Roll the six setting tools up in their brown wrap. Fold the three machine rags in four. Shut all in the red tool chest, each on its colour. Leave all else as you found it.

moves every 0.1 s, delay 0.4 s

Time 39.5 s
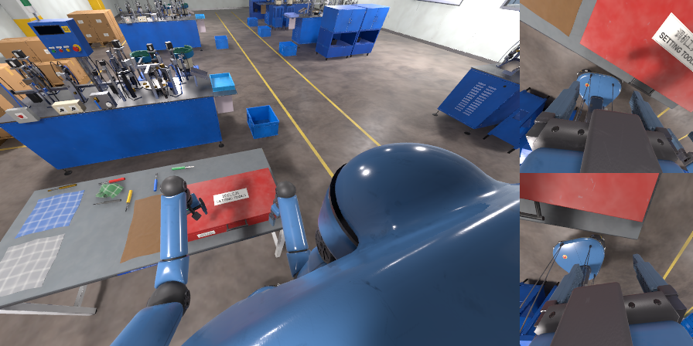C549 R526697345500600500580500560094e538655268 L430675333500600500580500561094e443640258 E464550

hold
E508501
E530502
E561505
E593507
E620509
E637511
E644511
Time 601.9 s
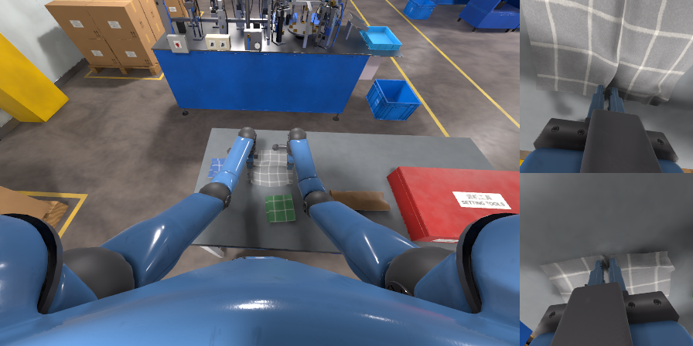C558 R540694382500600500497500400014e550632302 L488694383500600500498500400013e466626306 E500558

R500503500
hold
R500504500
hold
hold
hold
hold
R500503500
hold
R500504500
hold
hold
hold
hold
R500503500
hold
R500504500
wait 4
R500503500499500500496 L500503500499500500497
L499504500499500500497
R500504500500500501496 L499504499500500500506
R500504500500500501497
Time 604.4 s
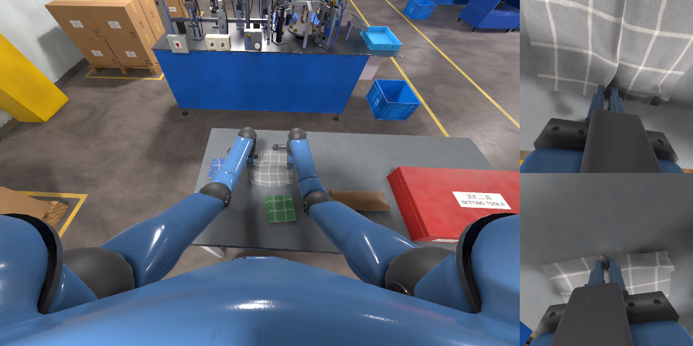C558 R540694382500600500497500400014e550632302 L488694383500600500498500400013e466626306 E500558

hold
R500503500500500500505
hold
R500504499
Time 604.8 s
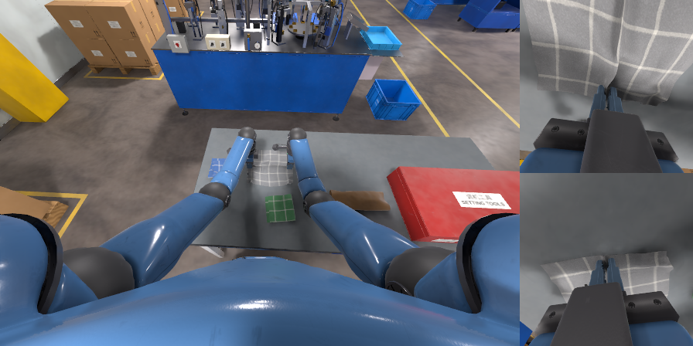C558 R540694382500600500497500400005e550632302 L488694383500600500498500400009e466626306 E500558

hold
hold
R500504500499500500497 L500504500499500500497
hold
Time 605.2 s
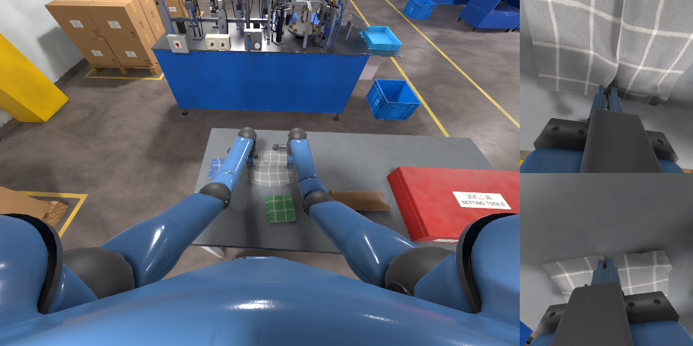C558 R540694382500600500497500400009e550632302 L488694383500600500498500400009e466626306 E500558

hold
L500504499500500500505
L500504499
R500503499500500500504
R500503499500500500497 L500504499499500500497
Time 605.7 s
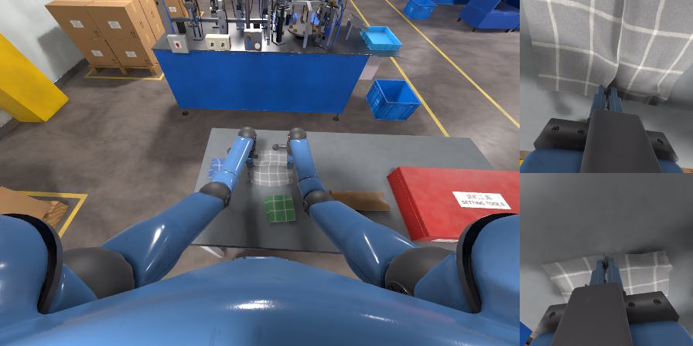C558 R540694382500600500497500400009e550632303 L488694383500600500498500400009e466626307 E500558

R500504500
R500504500499500500497 L499504499
hold
hold
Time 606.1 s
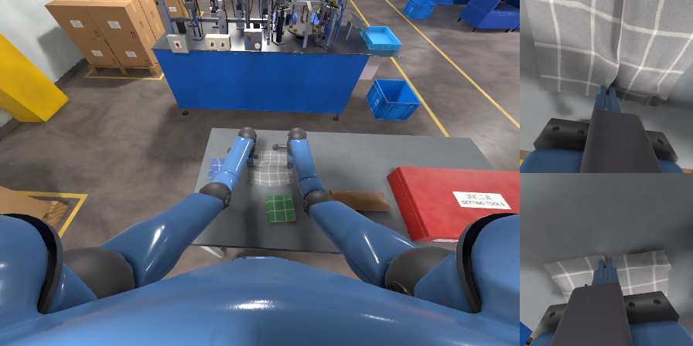C558 R540694382500600500497500400003e550632302 L488694383500600500498500400004e466626306 E500558

hold
R500503500
hold
hold
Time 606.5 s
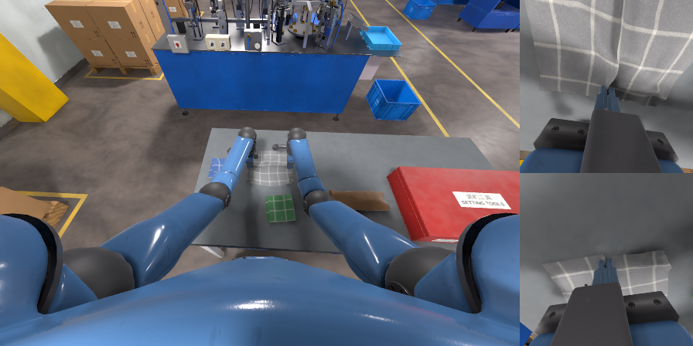C558 R540694382500600500497500400003e549632303 L488694383500600500498500400002e466626306 E500558

R500504500
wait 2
R500498500501500501500 L499498500501500500500
R500491499503500501500 L498492500502500500500
R500483499504500500500 L499484500503500500500
R500478498504500500500 L499478499504499500500
R501477498504500500500 L499476500505500499500
R501477500505500500500 L499477500504500499500
R500477501505500500500 L500478501504500500500
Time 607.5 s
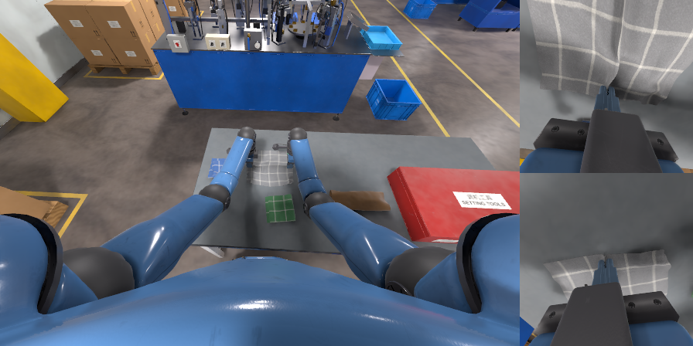C558 R540693381499600502497502400002e550633300 L487693382500600502498502400002e465628304 E500558

R500477500505500500500 L500478500505500500500
R501477500506500499500 L500478500506500500500
R502477499506500499500 L501477500506500500500
R501477500506500500500 L501477500506500500500
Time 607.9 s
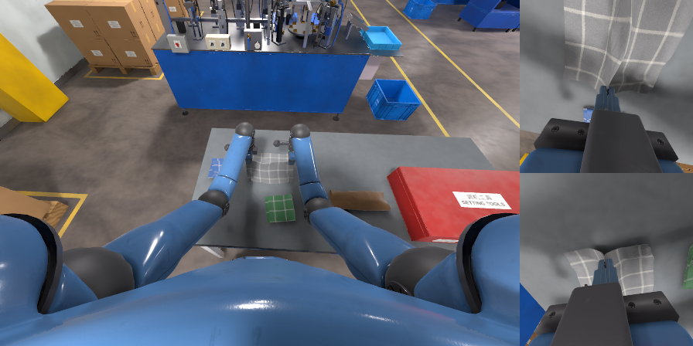C558 R541683381499600509497509400002e550636297 L487683383501600508498508400002e464631301 E500558

R500478501506500500500 L500477501507500500500
R500480501506500500500 L500479501506500500500
R500482501506500500500 L500482500505500500500
R500486500504500500500 L500486499504500500500
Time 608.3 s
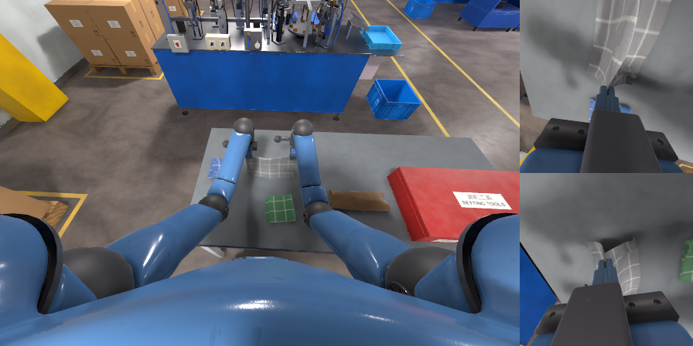C558 R541672381500598518497518402002e550638294 L487673382501599517498517401002e464633298 E500558

R500490499503500500500 L500490499503500500500
R500495499 L500495499
hold
hold
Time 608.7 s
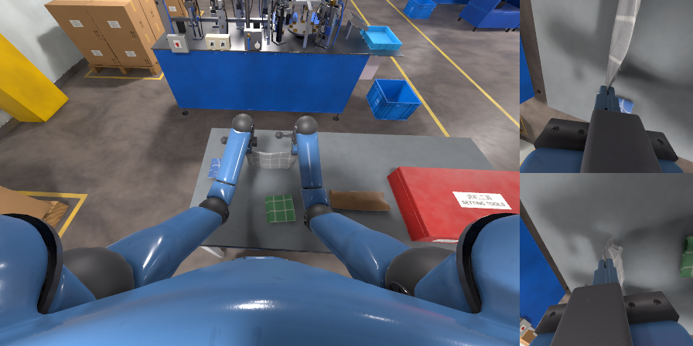C558 R541663381500596527497527404002e550639293 L487663383501597526498526403002e464634296 E500558

hold
hold
hold
hold
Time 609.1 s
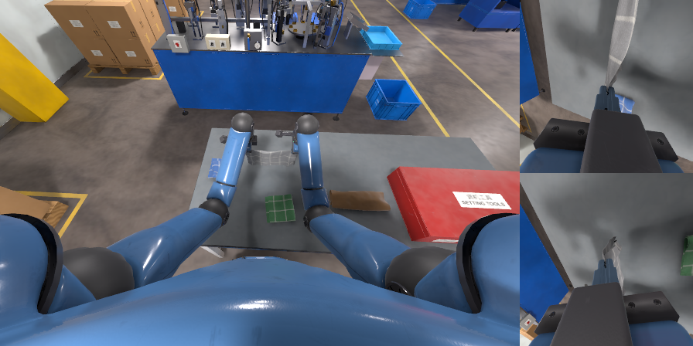C558 R541661381500596529497529404002e550639292 L487660382501596528498528404002e464635295 E500558

hold
hold
hold
hold
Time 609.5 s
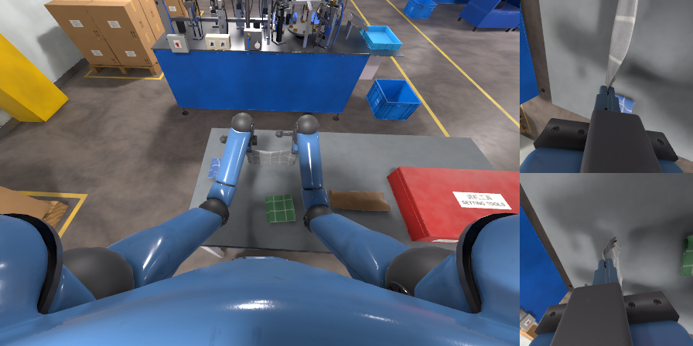C558 R541661381500596529497529404002e550639292 L487661382501596528498528404002e464635295 E500558

hold
hold
hold
R500504497502500499500 L500504497503500500500
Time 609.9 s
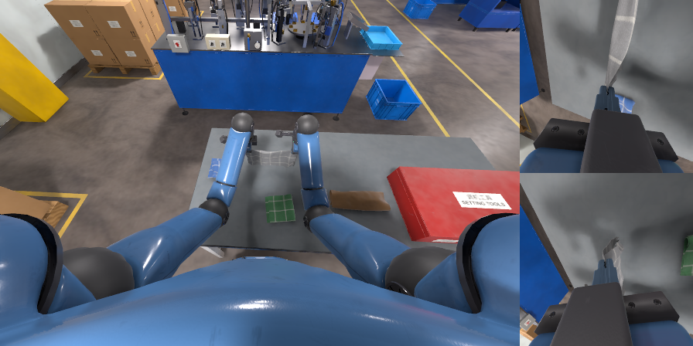C558 R541661381500596529497529404002e550639292 L487661382501596528498528404002e464635295 E500558

R500509493504500499500 L500510494505500500500
R499513490507500499500 L499513491507500500500
R499515488508500500500 L498513488508501499500
R499516487508500500500 L498514486508501499500
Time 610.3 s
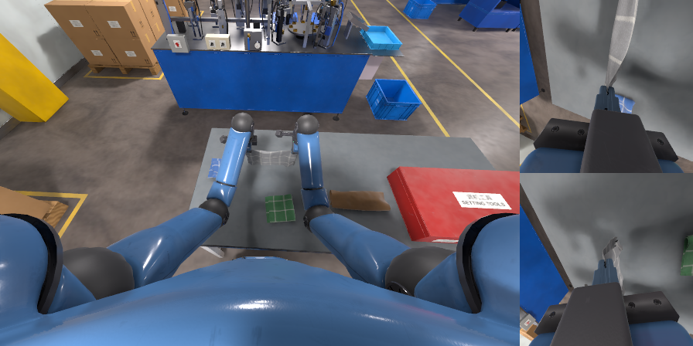C558 R541661381500596529497529404002e550639292 L487661382501596528498528404002e464635295 E500558

R499516486507500499500 L499516486508500500500
R500516485507500499500 L500516486508500500500
R500515485507500500500 L500515485507500500500
R499514484507500500500 L499514485506500500500
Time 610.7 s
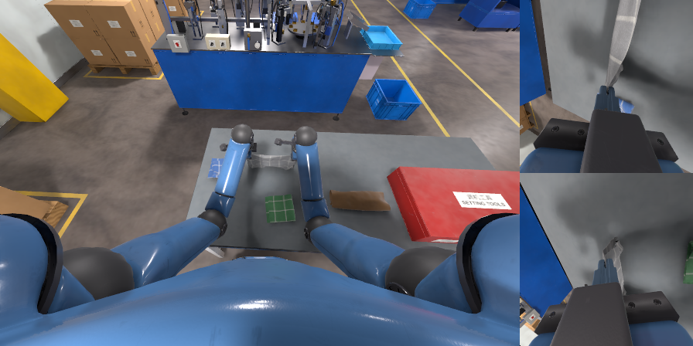C558 R541666377501593537498537407002e551644282 L487666379501593537498537407002e462641286 E500558

R499514484507500500500 L500514484506500500500
R500514484506500500500 L500514484507500500500
R500514484506500500500 L499514484507500499500
R500513485507500500500 L500514484507500499500
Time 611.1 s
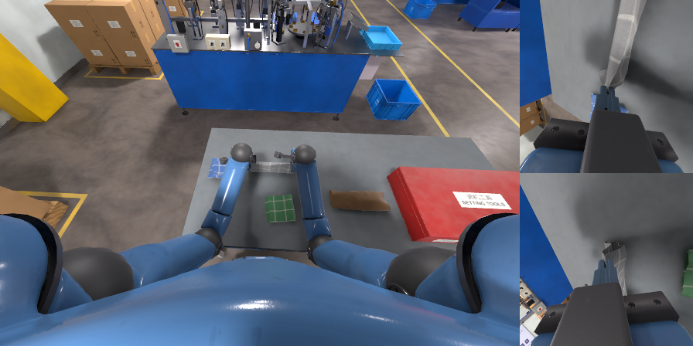C558 R541673370501588547498547412002e552649269 L486673372501588547498547412002e459647273 E500558

R500513486507500500500 L500514484507500500500
R499513485506500500500 L500514484506500500500
R499514484506500499500 L499514484506500500500
R499512485506500499500 L499513485506500500500
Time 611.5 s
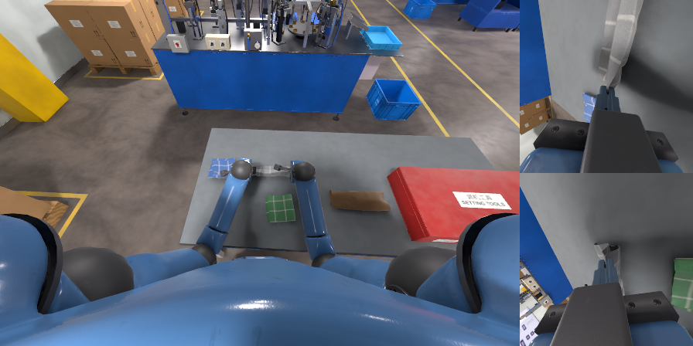C558 R541680363501583555498555417002e554652255 L486679365502583556498556417002e455650261 E500558

R499511487505500500500 L500511486505500499500
R499508490504500500500 L500508490504500499500
R500506492503500500500 L499506493503500500500
R500503496
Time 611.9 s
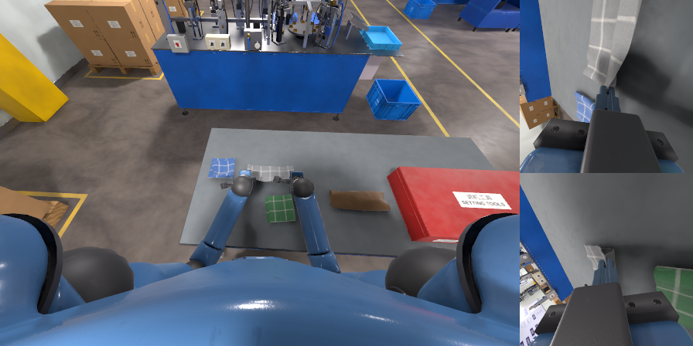C558 R540686357502578563498563423003e557652242 L486685358502577564498564423002e450652249 E500558

hold
R500500500
hold
L500500499500500500514
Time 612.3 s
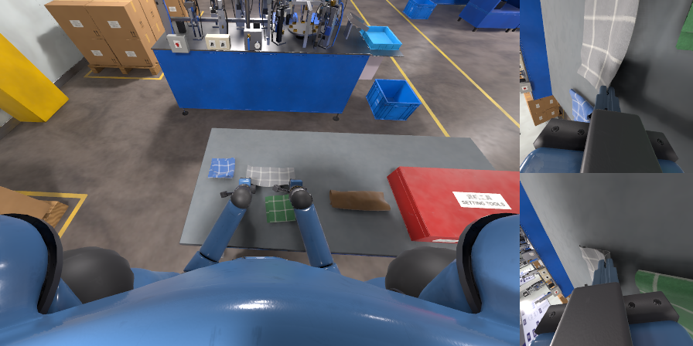C558 R540690352502573568498568427003e559651235 L486689353502573568499568427002e447652243 E500558

L500500499500500500512
hold
hold
hold
hold
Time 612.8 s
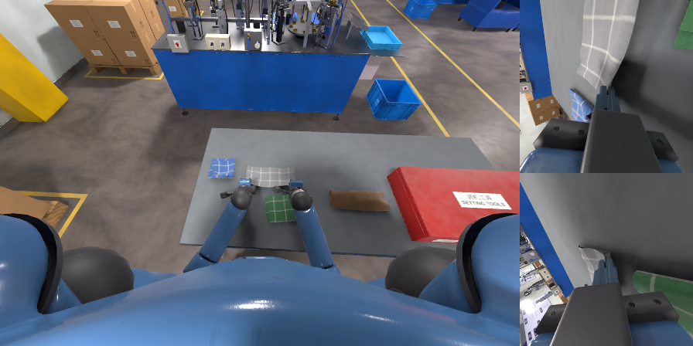C558 R540690352502573568498568427003e559651234 L486690353502573568499568427002e447652242 E500558

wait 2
R499496502497497498500 L500497498
R498493505494494496500 L499494495
R497490507492492494500 L498492493
R497488507490490493500 L498490493
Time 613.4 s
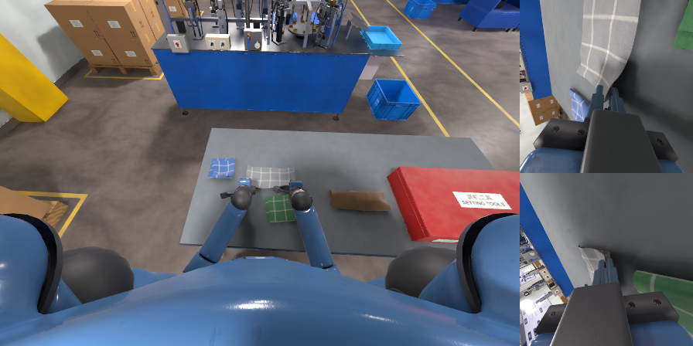C558 R540690352502573568498568427003e559651234 L486690353502573568499568427014e447652242 E500558

R496488507488489493500 L498490493
R496489507488489493500 L497491493
R496491507490489493500 L497491495499500500500
R496492507492487494500 L497491496498500500505
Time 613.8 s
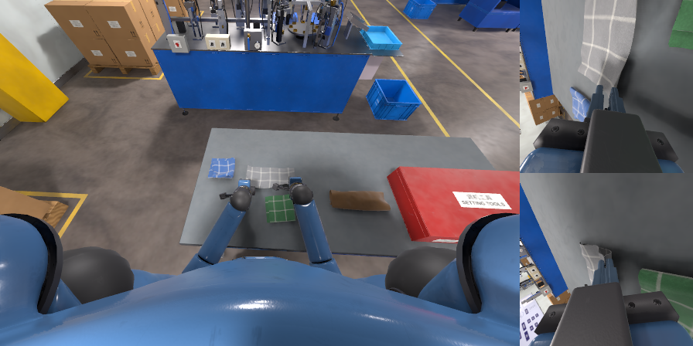C558 R539687353501578562508562422003e557652240 L486687351502573568499568427014e446652241 E500558

R495494507493486494500 L496492496498500500500
R495494507494486495500 L494493496497500501504
R494494508494485495500 L492494497497500501500
R494495508494484494500 L491493498497500500505
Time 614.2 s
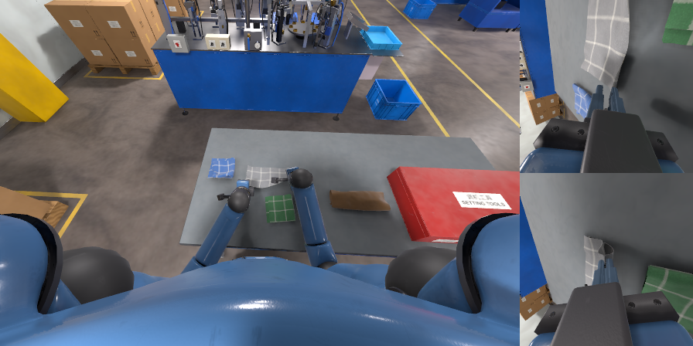C558 R538682356501587549528547416002e554652252 L485683348502573568499568427014e445652239 E500558

R494496508495485495500 L490493498497500500500
R494497507495485495500 L489493498497500500500
R494496506494485494500 L488495498497500500500
R494496505494485495500 L489495498497500500503
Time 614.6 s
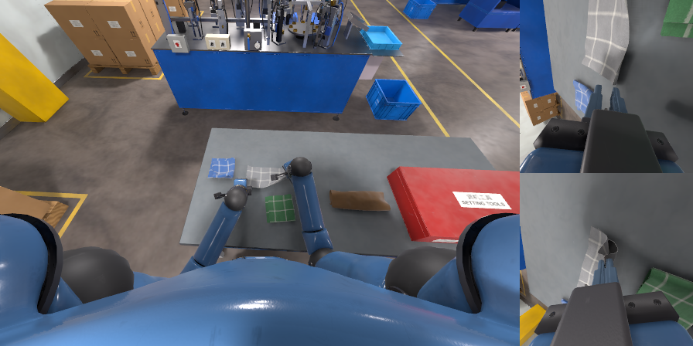C558 R535680360498592540550535421002e552651262 L482680347502576565498565424019e445652238 E500558

R493496505495485495500 L488495498496500501500
R493497505495485495500 L488495499496500501500
R493498504494485494500 L487494500497500500500
R493498504495484495500 L487495500497500500503
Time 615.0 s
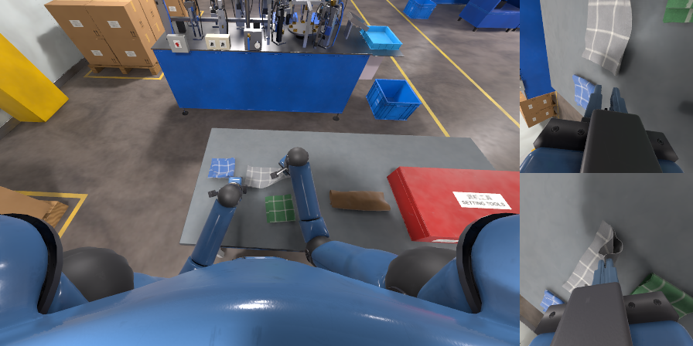C558 R533678363498595531570523433002e550648271 L477677346502579561498561421019e445652238 E500558

R493499503496484496500 L488495500497500500500
R493500502497484497500 L488495500497500500500
R493499503498484497500 L487495500496499501500
R492499503498483497500 L487496501496499501503
